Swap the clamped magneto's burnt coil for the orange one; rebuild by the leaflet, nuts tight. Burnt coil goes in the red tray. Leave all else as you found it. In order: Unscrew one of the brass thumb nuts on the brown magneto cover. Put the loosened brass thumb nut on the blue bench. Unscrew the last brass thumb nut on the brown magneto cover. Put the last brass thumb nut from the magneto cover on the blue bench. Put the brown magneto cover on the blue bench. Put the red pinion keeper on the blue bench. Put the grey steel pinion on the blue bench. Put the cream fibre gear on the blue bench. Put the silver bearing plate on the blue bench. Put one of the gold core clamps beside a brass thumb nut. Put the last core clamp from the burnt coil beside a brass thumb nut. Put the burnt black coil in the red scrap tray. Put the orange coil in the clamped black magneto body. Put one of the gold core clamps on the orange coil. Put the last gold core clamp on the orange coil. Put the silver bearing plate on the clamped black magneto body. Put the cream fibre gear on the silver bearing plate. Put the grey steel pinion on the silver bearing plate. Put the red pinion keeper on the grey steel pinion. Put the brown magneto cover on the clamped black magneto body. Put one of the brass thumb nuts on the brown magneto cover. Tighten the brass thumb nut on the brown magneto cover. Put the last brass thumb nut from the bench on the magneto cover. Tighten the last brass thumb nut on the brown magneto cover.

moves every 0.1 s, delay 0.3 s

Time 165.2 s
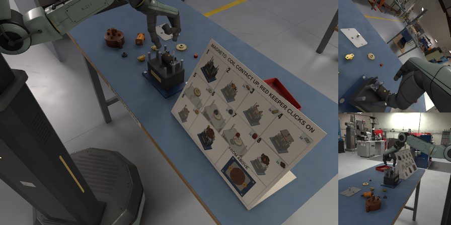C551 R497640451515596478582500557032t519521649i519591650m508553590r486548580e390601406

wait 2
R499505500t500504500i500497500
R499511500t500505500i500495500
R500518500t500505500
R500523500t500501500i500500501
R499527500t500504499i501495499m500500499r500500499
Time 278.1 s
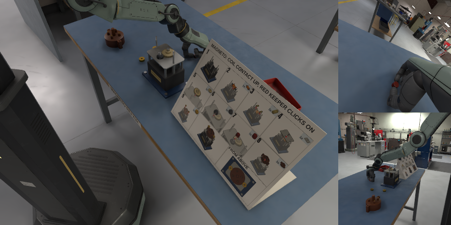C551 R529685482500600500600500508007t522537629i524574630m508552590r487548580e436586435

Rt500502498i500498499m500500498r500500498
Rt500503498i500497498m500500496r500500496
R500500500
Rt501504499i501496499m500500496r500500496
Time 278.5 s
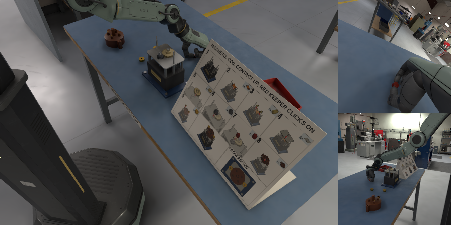C551 R529685482500600500600500508005t522537629i524571631m508552590r487548580e436586435

Rm500500496r500500497
Rm500500496r500500497
Rt500505499m500500496r500501497
hold
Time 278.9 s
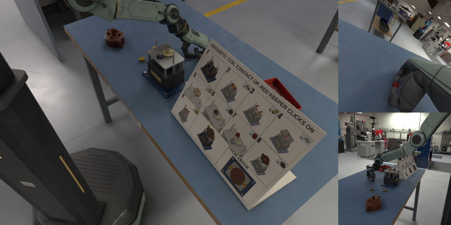C551 R529685482500600500600500508005t522538628i524571630m508552585r487548575e436586435

Rm500500496r500501497
hold
Rt501504498m500501497r500501497
hold
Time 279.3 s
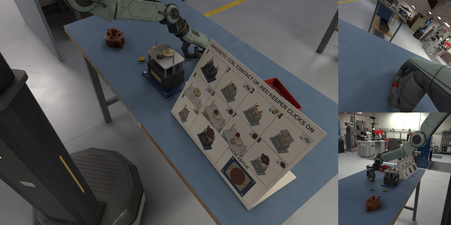C551 R529685482500600500600500508004t522538629i525570630m508552580r487549571e436586435

hold
R500498500m500501499r500501499
R500494500
R500489500
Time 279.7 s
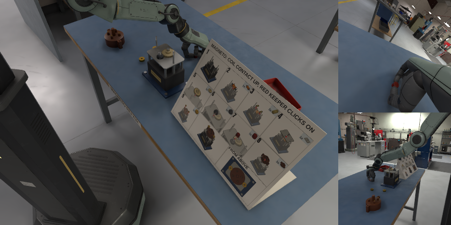C551 R529685482500600500600500508004t522538628i525570630m508553576r487550568e436586435

R499485500t500502499i500498499m500499502r500500502
R499487500t500502500m500499504r500499503
Rm500499505r500499504
hold
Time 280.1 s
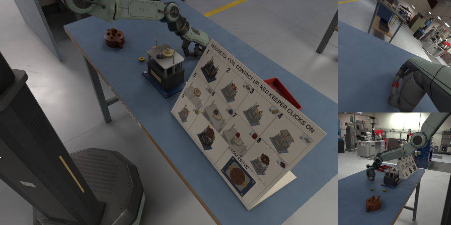C551 R529683482500600500600500508005t522538628i525571631m508554575r487551567e434587434

hold
hold
R500486499500504500500m500500501r500499501
R499471498500509500500
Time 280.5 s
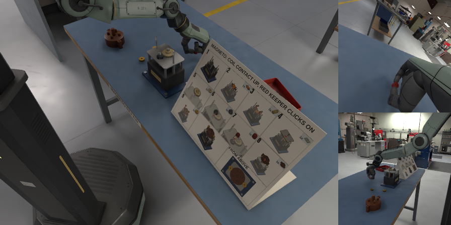C551 R529679482500600500600500508005t522538629i524571631m508553580r487550571e432588433

R496460496500514500500
R492455493500517500500
R489456489499518500500t501503499i501497499m500500499
R486460485499519500500t501504498r500501499
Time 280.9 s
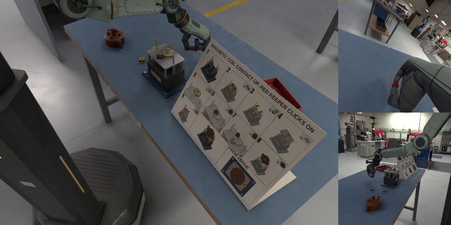C551 R529673481500600500600500501005t522538629i524571631m508553581r487549572e430589432

R482464482499519500500i501496498m500500498r500501498
R478469478499518500500m500501497r500501497
R475474474499518500500m500500497r500501497
R471479470499519501500m500501497
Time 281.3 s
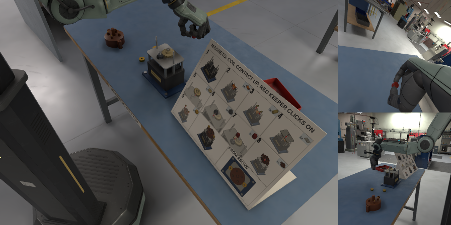C551 R524654476501600501597499474005t522538629i525571631m508553581r487550572e423593430

R468483466499519501500i500496498r500501498
R466488464499518500500
R466493464499516500500
R467496466499515501500
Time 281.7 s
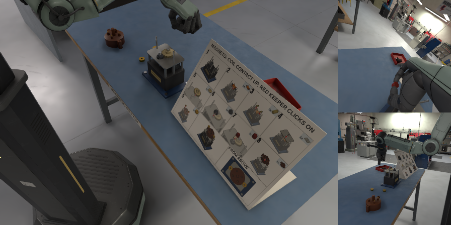C551 R513642465502600500585498448005t522538628i525571630m508553577r487551569e416596425

R472501470499513501500
R477506475499511501500
R484512483499510501500
R492516491499509500500
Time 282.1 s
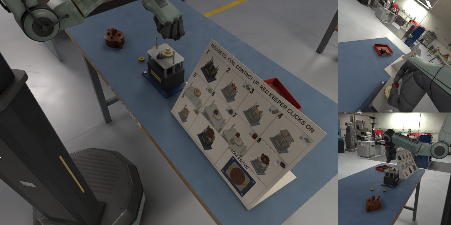C551 R500638451503600500572498431005t522538628i524571630m508554576r487552567e405599418

R496514496
R499509500
R500505500500501501500
R500501500
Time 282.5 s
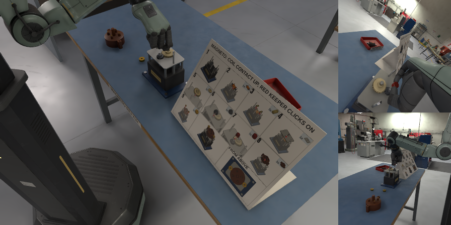C551 R491643442503600499558497419005t522538628i524571630m508554576r487552567e400600414

R500500500500500500500
hold
hold
hold
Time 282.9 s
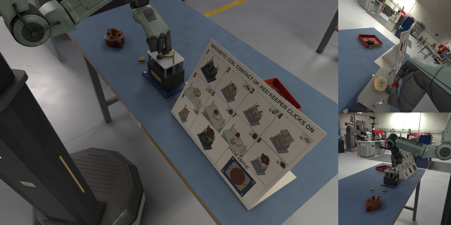C551 R491645441502600498557497418005t522538628i524571630m508554576r487552567e400600414

hold
R500502500501500500500
R499504500502500499500
R499505500
R500505500
R500505500
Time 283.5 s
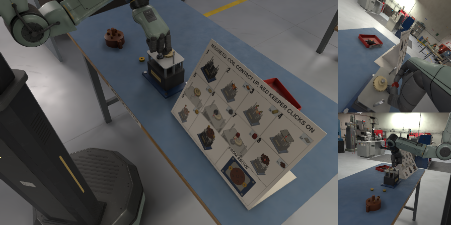C551 R491646442502600499557498418005t522538628i524571630m508554576r487552567e400600414

R500504500
R500502500
hold
R500500500
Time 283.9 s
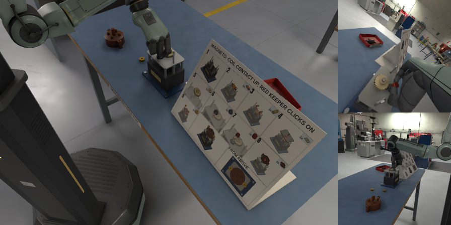C551 R491648442503600500557498418005t523538628i524570630m508554576r487552567e399600413

hold
hold
R500502500
R500504500
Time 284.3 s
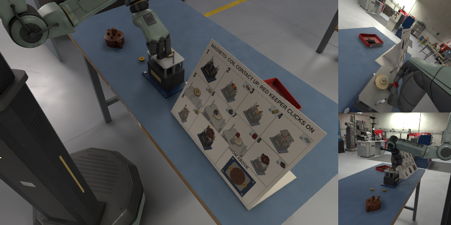C551 R491649442503600500557498418005t523538628i524570630m508554576r487552567e399600413

R500504500
R500504500
hold
hold
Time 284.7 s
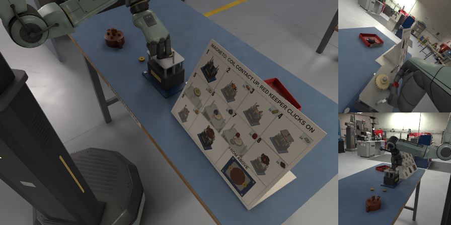C551 R491650442503600500557498418005t523538628i524570630m508554576r487552567e399600413

R499501500
R499499500
R499498500
R500498500
R500498500
hold
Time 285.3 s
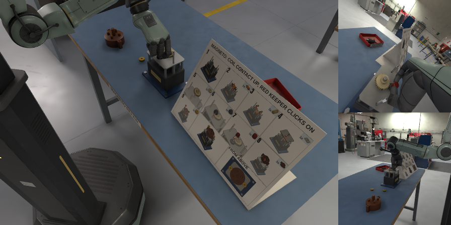C551 R491650442503600500557498418005t523538628i524571630m508554576r487552567e399600413

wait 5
R499498500t500502499i501498499
Rt500499500i500499500
Ri500501500
Rt500499500
R500499500t500499500i500501499
Rt500499500
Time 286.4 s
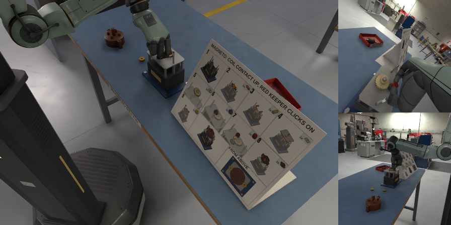C551 R491649442503600500557498418006t523538629i524571631m508554576r487552567e399600413

Rt500495500i499505500m500500501r500500501
Rt500493501i499509500m500499506r500498505
Rt500496500i499508500m500498509r500497508
Rm500499509r500497508
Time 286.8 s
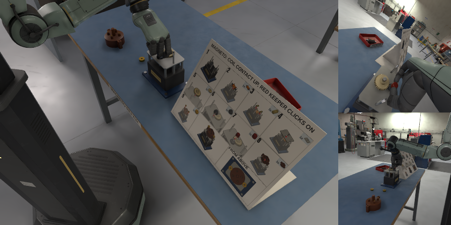C551 R491649442503600500557498418009t522536629i524573630m508554576r487552567e399600413

Rm500500506r500499506
Rm500500504r500500504
hold
hold
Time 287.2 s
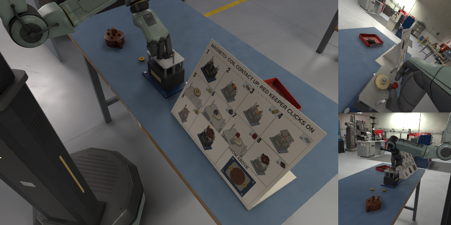C551 R491649442503600500557498418017t522530629i523582630m508552586r487548576e399600413

R500495500r500500501
R500488500
R500481500
R500475500
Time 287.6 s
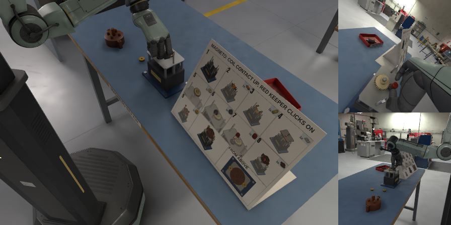C551 R491649442503600500557498418017t522530629i523582630m508552589r487549579e399600413

R500474500
R500478500
R500486500
hold
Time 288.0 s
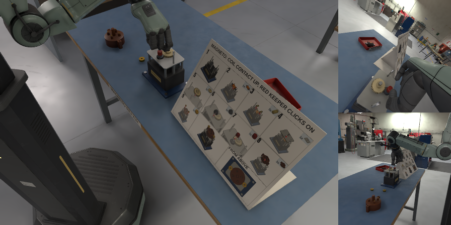C551 R491639442504600500557498418017t522530629i523582630m508552589r487548580e400600414

hold
R500500500
hold
Rt500500501i500501502m500500501
Rt500493510i500510512m499501514
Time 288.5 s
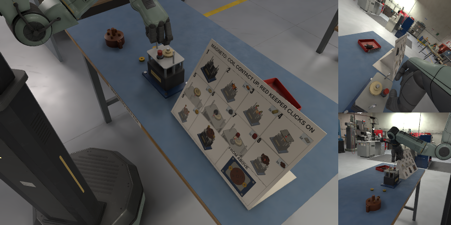C551 R491634442503600500557498418017t522530629i523582630m508552589r487548580e401600415

Rt500478519i501526520m498517541
Rt500467517i503536515m499544554
Rt500465507i508529504m501568541
Rt497479500m502548519
Rt497490498i504504499m502529502
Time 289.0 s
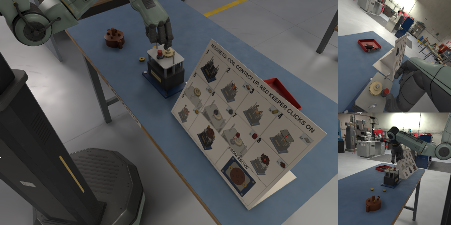C551 R491634442503600500557498418047t523515645i523603649m506560621r487548580e401600415

Rm501511499
Rm500507499
hold
R499500501500499500500t500506501i500499500m500498500
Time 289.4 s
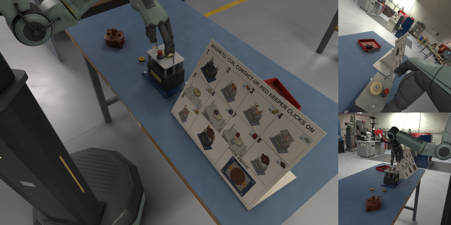C551 R491634442503600500557498418115t520487648i530622650m508621650r487548580e401600415

R494496507500493500500i500495501m500495500
R487492516500487500500m500495500
R477494528499485500500t500504501m500499500
R470497537500485501500t500500501m500499500
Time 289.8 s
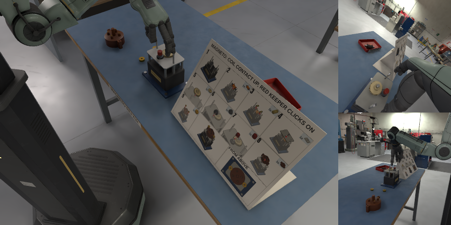C551 R491634442503600500557498418115t520488648i530624650m508625650r487548580e401600414

R468500540500486501500t500499500m500499500
R468501541500486501500
R468502542500485501500
R468503542501484501500
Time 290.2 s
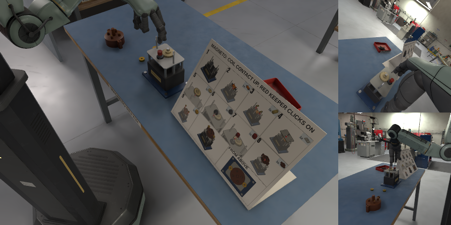C551 R480632456503600500575498434108t520493649i530620650m508621650r487548580e396600412

R467505541501484501500
R467506540501483501500
R469507540501482501500
R471509538501482502500
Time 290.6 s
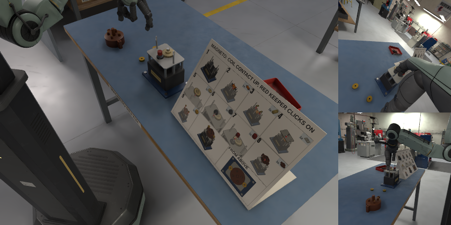C551 R467633472503600499587497451108t520492649i530620650m508620650r487548580e394600413

R473510535500481502500
R475511532501481501500
R477512529501482501500
R480514526501482501500
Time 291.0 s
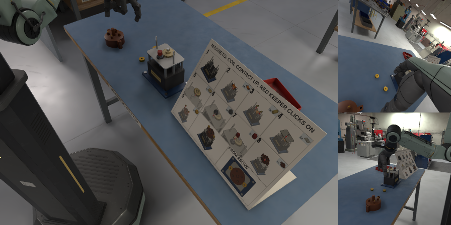C551 R452637491502600500598498479108t520492648i530620650m508620650r487548580e393600414

R483515524501481501500
R485516520501481501500
R487518517501482501500
R489519514500482501500
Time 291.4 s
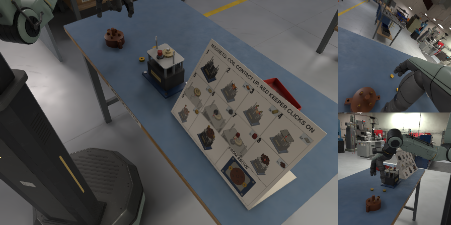C551 R442642504502600500600498508108t520492648i530620650m508620650r487548580e393600415

R492521511500482501500
R494522508501482501500
R496522504501484501500
R499520502501487500500
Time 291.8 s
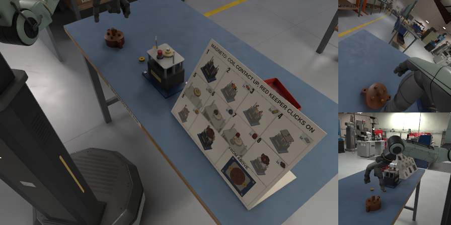C551 R437649511501600499595499533108t520492648i530620650m508620650r487548580e392600413

R501515501501492500500
R500510500
R500505500
hold
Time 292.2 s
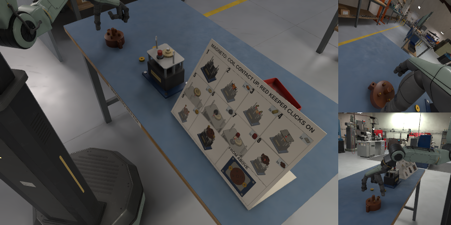C551 R435659513500600499583500556108t520492648i530620650m508620650r487548580e391601410

R501501499
hold
hold
hold
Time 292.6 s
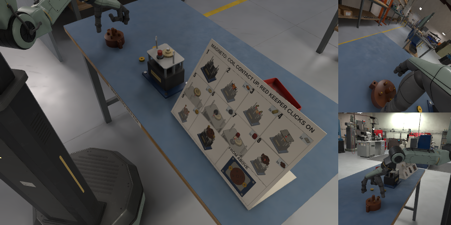C551 R435661513500600500582500557108t520492648i530620650m508620650r487548580e391601409

hold
R499509500
R499519500500501500500
R500523500
R500524500
R500520500
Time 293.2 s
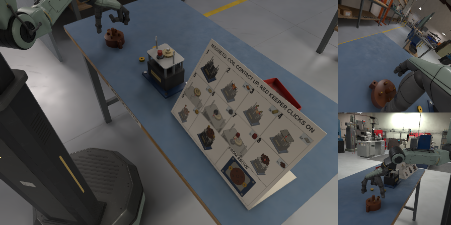C551 R435663513500600500582500557108t520492648i530620650m508620650r487548580e391601409

R500514500
R500507500
R500503500
hold
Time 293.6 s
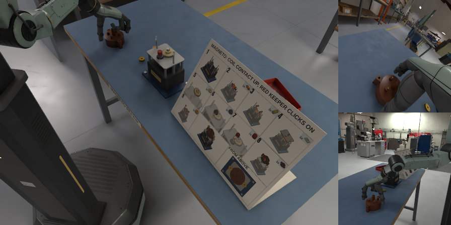C551 R435672513500600500583500556108t520492648i530620650m508620650r487548580e392601410

hold
hold
hold
hold
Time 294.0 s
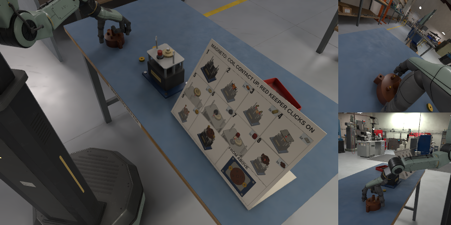C551 R435675513500600500583500556108t520492648i530620650m508620650r487548580e392600411

Rt500504500i500498500m500496500
Rt500506500i500496500m500495500
Rt500506500m500495500
Rt500505500i501497499m500495500
Rt500506500i501497499m500495500
Rt500506500i500496500m500495500
Rt500505500i500494500m500495500
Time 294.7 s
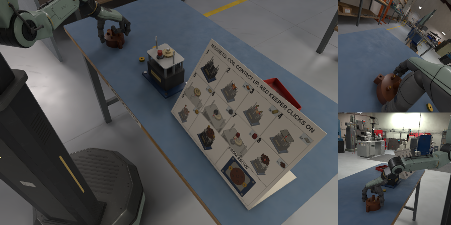C551 R435675513500600500583500556097t520499649i530616650m508615650r487548580e392600411

Rt499500500i500494500m500495500
Ri500495500m501500500
Rt500506500i500498500m500498500
Rt501518501i499495501m500494500r500500497
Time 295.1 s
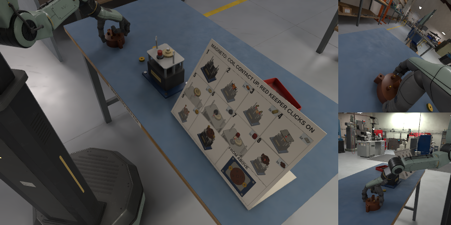C551 R435675513500600500583500556087t520504649i531611650m508610650r487548580e392600411

Rt502528499i499490501m499489499r500500496
Rt501528499i499487501m500487499
Ri499486500m500486498r500500497
Rt501526498r500500497
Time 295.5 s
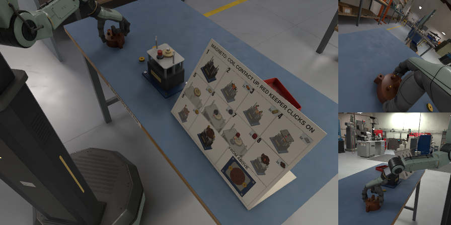C551 R435675513500600500583500556084t520506649i531608650m508609650r487549578e392600411

Rr500500497
Rr500501497
Rr500501497
hold
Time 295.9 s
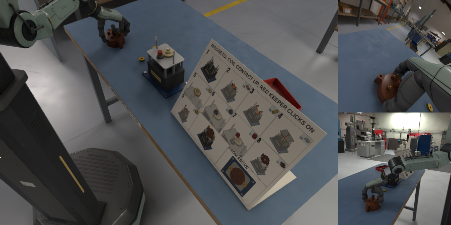C551 R435675513500600500583500556083t520506649i531608650m508608650r487549574e392600411

R500498500r500501497
R500493500
R500488500
R500485500t501527498m500487499r500501499
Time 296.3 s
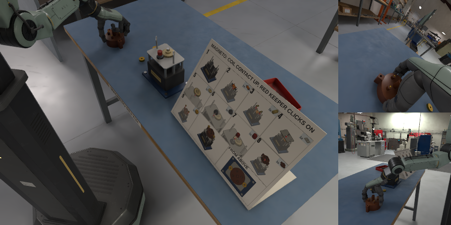C551 R435675513500600500583500556083t520506649i531608650m508608650r487550570e392600411

R500487500
hold
hold
R500500500
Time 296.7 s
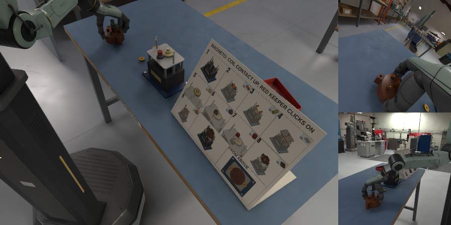C551 R435670513500600500583500556083t520506649i531608650m508608650r487551568e392601410

hold
R500493499
R501481499
R503468497
R506458493
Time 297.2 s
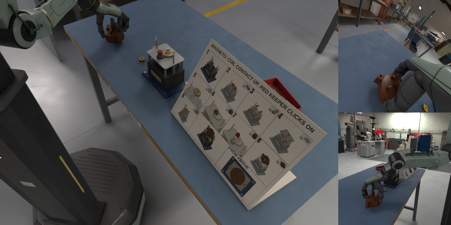C551 R435669513500600500583500556083t520506649i531608650m508608650r487551568e392601410

R511455488
R516457484
R520461478
R523465474
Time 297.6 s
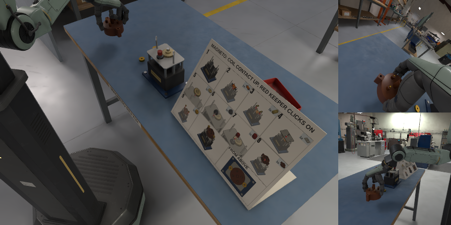C551 R436659512500600500583500556083t520506649i531608650m508608650r487551568e391601407

R526470471500500500500
R529475469
R530479467
R531482466
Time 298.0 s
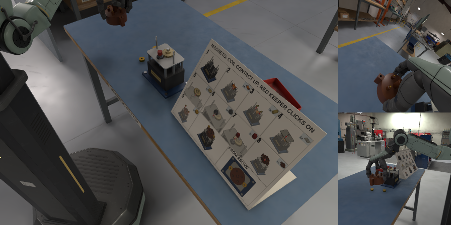C551 R443641504500600501583500556083t520506649i531608650m508608650r487551568e390601404

R532486465
R533489464499500500500
R533491464
R533493464
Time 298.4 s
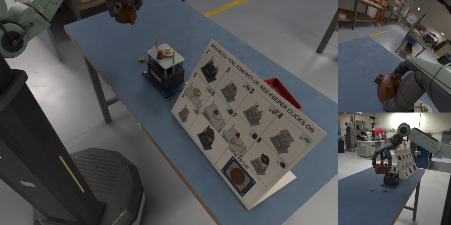C551 R458629488499600501583500556083t520506649i531608650m508608650r487551568e387600401

R532495463
R533497463
R532498465
R530499468
